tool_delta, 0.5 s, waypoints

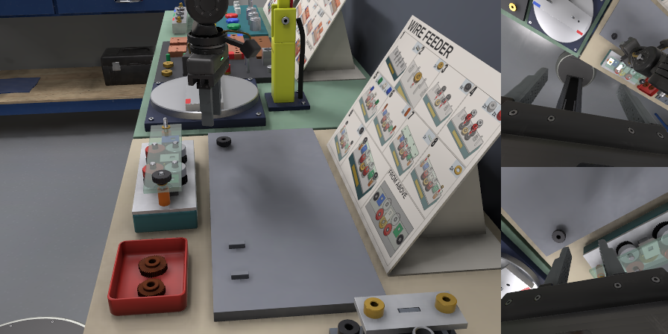R -79 395 961, 0 100 0, -20 0 -98, 44. L -175 57 1117, 0 100 0, 38 0 -93, 110. Camera 504, -1 47 88, 100 2 0

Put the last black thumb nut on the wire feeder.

R503443540500500467500 L500500500
